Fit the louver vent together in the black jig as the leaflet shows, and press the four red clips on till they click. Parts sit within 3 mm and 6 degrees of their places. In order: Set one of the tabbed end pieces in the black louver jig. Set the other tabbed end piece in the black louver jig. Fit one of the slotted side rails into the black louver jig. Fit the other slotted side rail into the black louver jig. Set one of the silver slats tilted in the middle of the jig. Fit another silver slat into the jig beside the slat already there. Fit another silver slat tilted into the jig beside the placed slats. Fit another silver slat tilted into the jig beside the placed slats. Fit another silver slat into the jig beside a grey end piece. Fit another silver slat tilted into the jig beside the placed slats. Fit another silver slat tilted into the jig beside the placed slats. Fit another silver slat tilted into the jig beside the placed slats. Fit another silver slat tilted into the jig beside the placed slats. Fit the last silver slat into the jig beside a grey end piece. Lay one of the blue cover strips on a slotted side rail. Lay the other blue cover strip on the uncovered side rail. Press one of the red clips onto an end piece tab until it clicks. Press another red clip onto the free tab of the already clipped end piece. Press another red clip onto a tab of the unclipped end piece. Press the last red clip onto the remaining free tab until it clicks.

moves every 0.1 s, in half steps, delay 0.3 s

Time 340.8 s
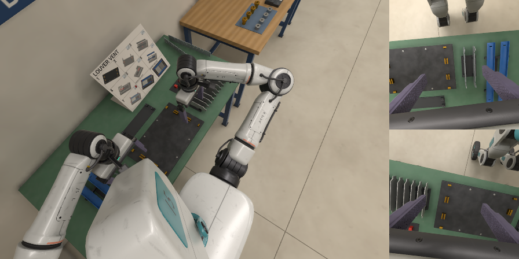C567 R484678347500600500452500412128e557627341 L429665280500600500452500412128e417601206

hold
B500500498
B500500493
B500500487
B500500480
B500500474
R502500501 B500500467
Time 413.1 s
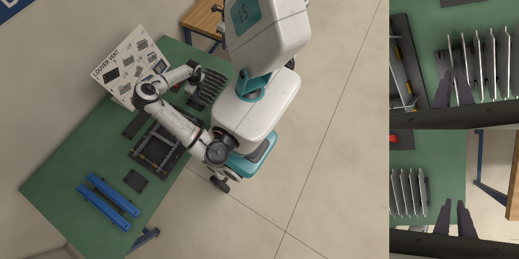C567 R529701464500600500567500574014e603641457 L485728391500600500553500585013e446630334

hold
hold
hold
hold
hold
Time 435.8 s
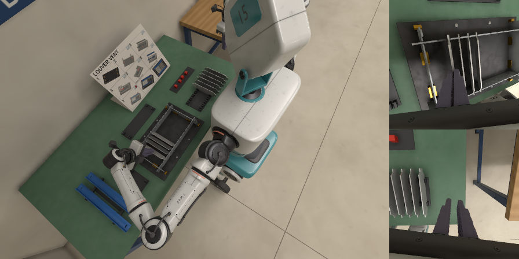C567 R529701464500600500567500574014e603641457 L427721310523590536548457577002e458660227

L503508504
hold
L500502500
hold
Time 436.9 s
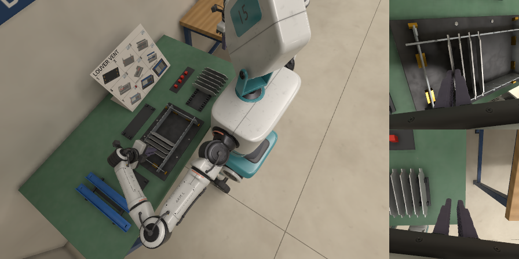C567 R529701464500600500567500574014e603641457 L428726312523590536548457577013e457659228

hold
L495482493
L492460486
L493438487497500501500
L501426498496500503500
L520440529494500503500
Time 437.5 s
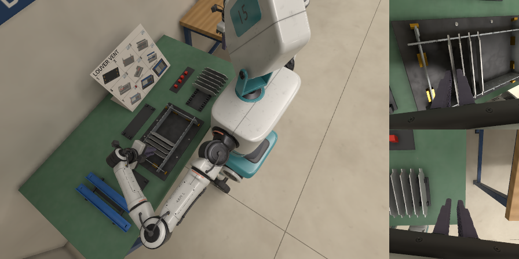C567 R529701464500600500567500574014e603641457 L427723311523591536548458577013e458660227

L541464559491500504500
L553488577491502504500
L557500584493500505500e453458547
L558504585493500505500e448450556
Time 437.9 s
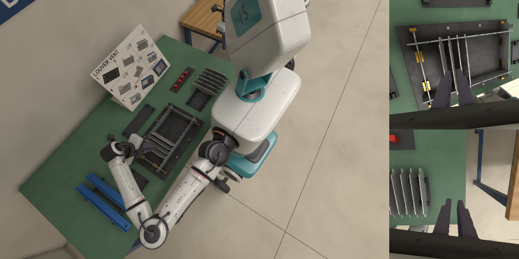C567 R529701464500600500567500574014e603641457 L430710314520592533549462578013e457658228

L559506587493500505500e444442576
L559508587493500505500
L559504587493500505500
L559504587494500503500
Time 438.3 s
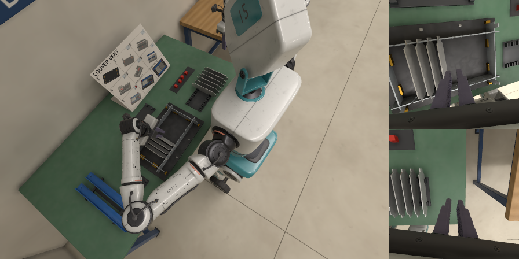C567 R529701464500600500567500574014e603640457 L443709332516595526551469581013e446649239

L559506587494500503500e468446624
L559506587493500505500
L559504587493500505500
L559504587494500503500
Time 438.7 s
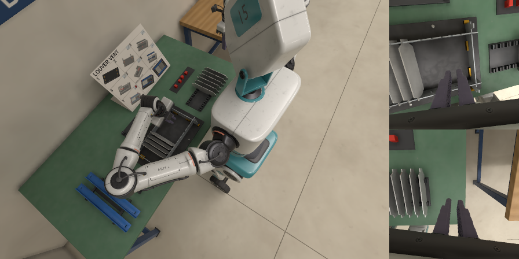C567 R529701464500600500567500574014e603641457 L456711351513597519552477582013e435636262

L559504587494500503500
L558504589494500506500e530476631
L558506589494500506500
L559504587493500505500
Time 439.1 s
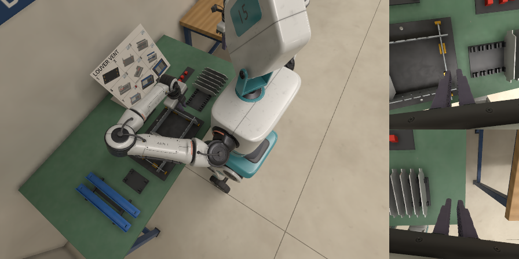C567 R529701464500600500567500574014e603640457 L469712370509599512553485584013e432627292

L559506587493500505500
L559506587494500506500
L557510584494500506500
L547516572495500504500
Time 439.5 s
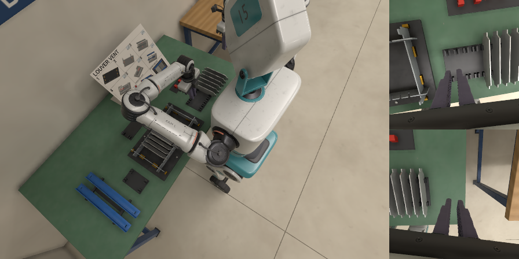C567 R529701464500600500567500574014e603640457 L482713390504600505553493584013e441624321

L536524554496500503500
L518532533
L506534515
L500522504
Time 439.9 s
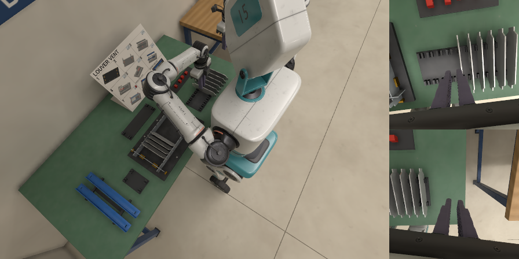C567 R529701464500600500567500574014e603640457 L494716406500600500553500585013e456628343

hold
hold
hold
L501512498
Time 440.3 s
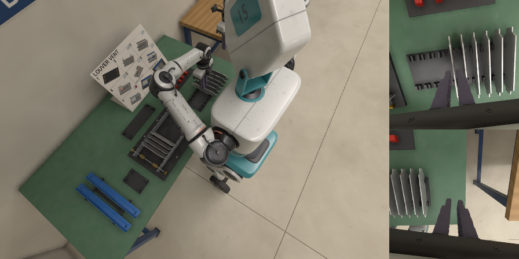C567 R529701464500600500567500574014e603640457 L496722410500600500553500585013e459632348

L501526498500502500500
L501532498
L500528500
L500518500
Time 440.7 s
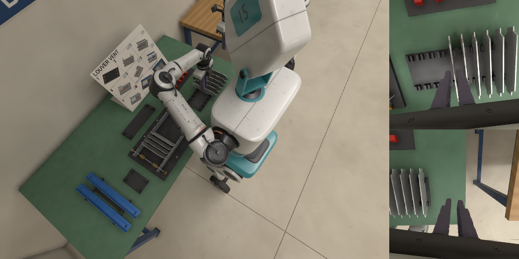C567 R529701464500600500567500574014e603640457 L496723409500600500553500585013e459632348

hold
L500500500
L500498500500500500487
hold
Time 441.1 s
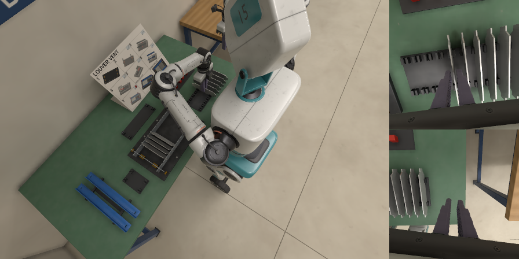C567 R529701464500600500567500574014e603641457 L496728409500600500554500584013e459635349

L500500500
hold
hold
hold
hold
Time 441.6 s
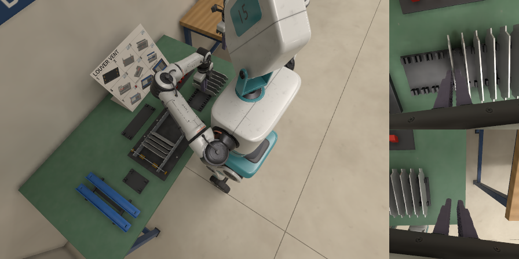C567 R529701464500600500567500574014e603641457 L496728409500600500554500584003e459635349

hold
L500482500
L497460496
L487436482501500498500
L475428463504500497500
L460442444505500496500
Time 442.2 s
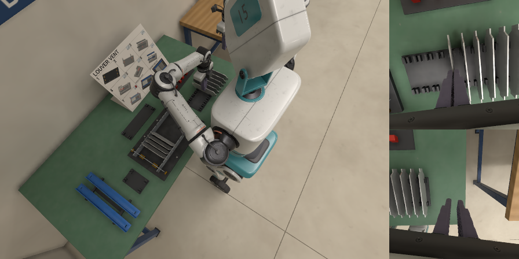C567 R529701464500600500567500574014e603641457 L496725409500600500554500584002e459634349

L451464427505500496500
L445482417506500494500e441476401
L442492415507500495500
L442496415507500495500
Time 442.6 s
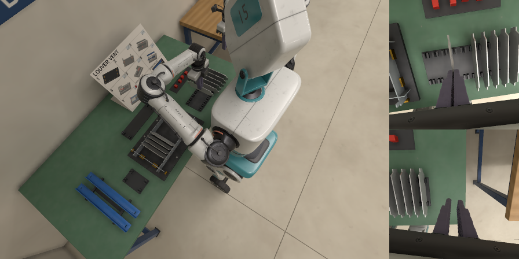C567 R529701464500600500567500574014e603641457 L489712400502600504554496584002e452626338

L442496415505498496500
L444496414505500496500
L443496416506500494500
L442496415506500494500
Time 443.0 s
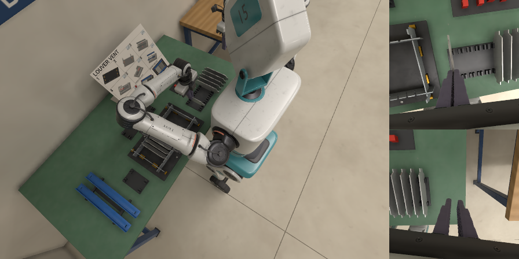C567 R529701464500600500567500574014e603641457 L476710381506599510553488584002e439623314

L442496415506500497500
L442496415506500497500e509534372
L442496415505500496500e520538376
L442494415506500494500e531548382
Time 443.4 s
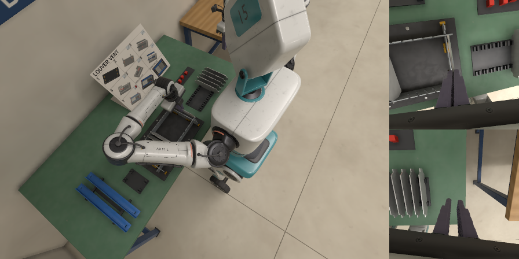C567 R529701464500600500567500574014e603641457 L464709362510598516553481583002e432628286

L442496415507500495500e540556390
L442496415506500497500e547558398
L442494415505500496500e550554413
L442494415505498496500e550552430
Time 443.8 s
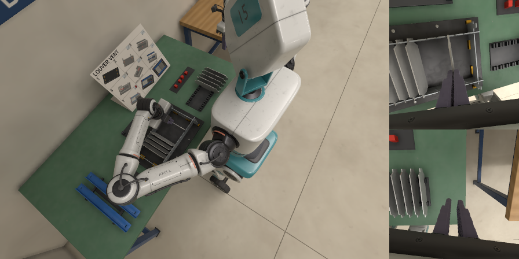C567 R529701464500600500567500574014e603641457 L451708344514596522552474581002e436637257

L442494415505498496500
L440496414506500494500
L439496416507500495500
L443504418506500497500
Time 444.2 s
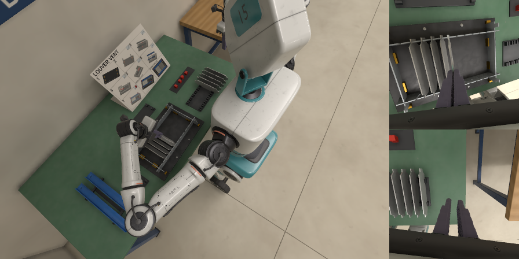C567 R529701464500600500567500574014e603641457 L438707325517594528550467580002e448650237

L448514425505500496500
L464532450505500496500e516518493
L480548478e510516494
L495546497
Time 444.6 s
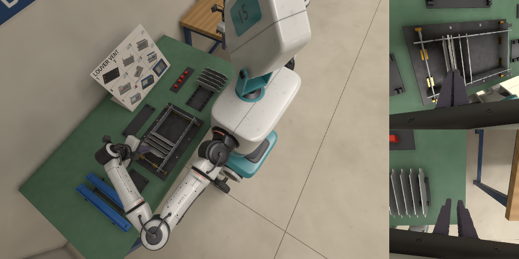C567 R529701464500600500567500574014e603641457 L426707307521592534549460578002e458659227

L503536506
L503520506
hold
hold
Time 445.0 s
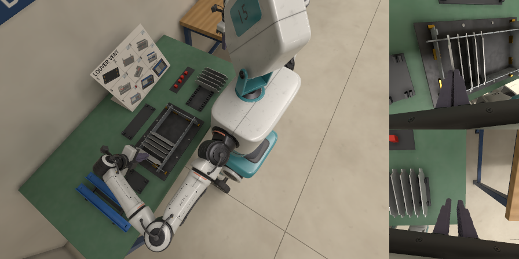C567 R529701464500600500567500574014e603641457 L422716303523591535548458577002e460661226

hold
L501502503501500498500
L502506505
L501514507
L502518508
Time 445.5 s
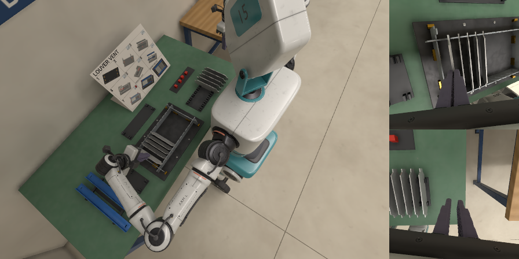C567 R529701464500600500567500574014e603640457 L423718303522591535548458577002e460661226

L506522510502500501500
L508526511
L507522508
L503514506
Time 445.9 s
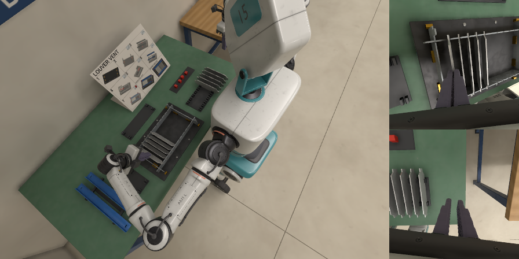C567 R529701464500600500567500574014e603640457 L423721305523591536548458577002e459661226

L503508504
hold
hold
L502502501500500500511
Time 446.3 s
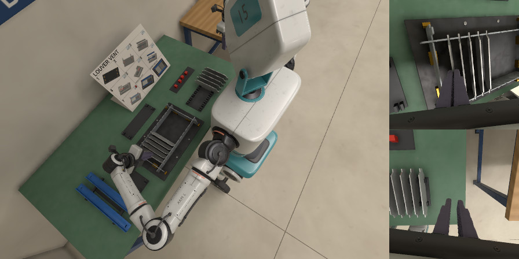C567 R529701464500600500567500574014e603640457 L424726307523590536548457577002e459661226

hold
hold
hold
hold
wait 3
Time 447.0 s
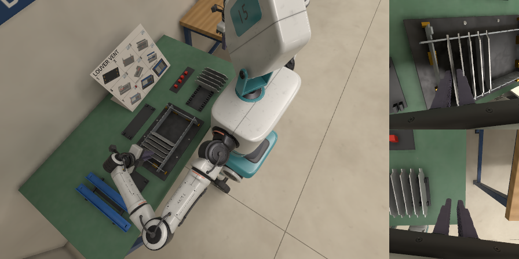C567 R529701464500600500567500574014e603641457 L425726307523590536548457577013e459661226

L496486495
L491468488
L487448479
L483436472
L486444476
L492462486
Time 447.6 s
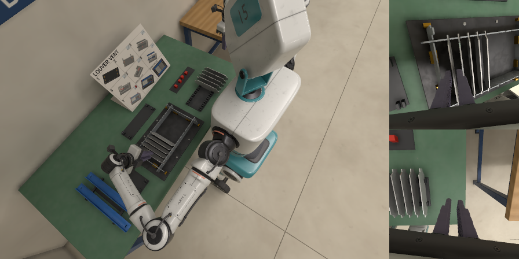C567 R529701464500600500567500574014e603640457 L424722306523590536548457577013e460661226

L497482494
hold
hold
hold
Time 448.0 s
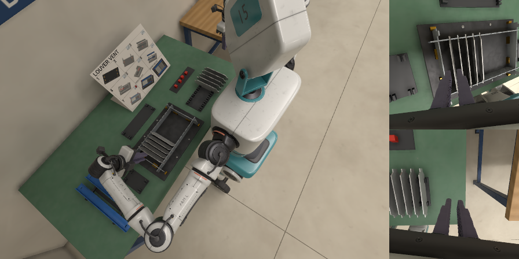C567 R529701464500600500567500574014e603641457 L421711301522590536548457577013e460661226

B500500505
B500500519
R498500499 B500500536
L499500497 B500500550
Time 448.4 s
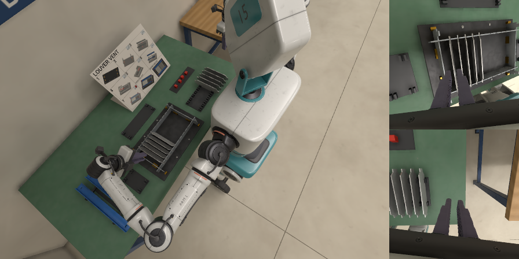C567 R529701464500600500567500574014e603640457 L421710300523590536548457577013e460661226

R496500498 L499500497 B500500555
B500500552
L500500500 B500500540
R502500501 B500500522
